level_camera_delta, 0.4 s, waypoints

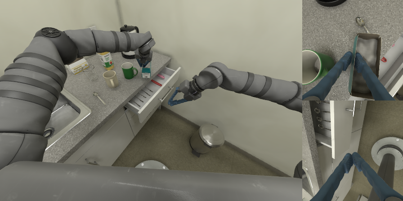R 114 464 344, -49 86 13, 83 51 -24, 0. L -61 424 655, -13 83 54, 98 18 -4, 4. Camera 659, 0 79 61, 100 0 0

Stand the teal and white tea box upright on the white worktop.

R487599528507518537500 L466502537500463499497
